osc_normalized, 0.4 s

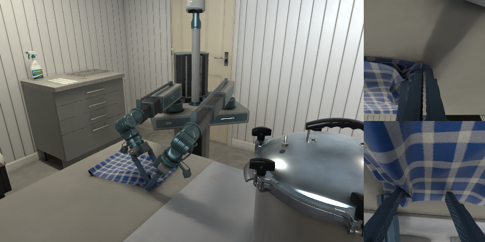R 623 -341 22, 41 41 -81, -71 71 0, 69. L 693 -366 18, -24 -51 -83, 91 -42 0, 4. Camera 1536 -403 597, -92 18 -35, 20 98 -1

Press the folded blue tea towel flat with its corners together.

[-0.018, 0.019, -0.005, 0.000, 0.000, 0.000, -0.72, 0.003, 0.002, 0.003, 0.000, 0.000, 0.000, 0.83]
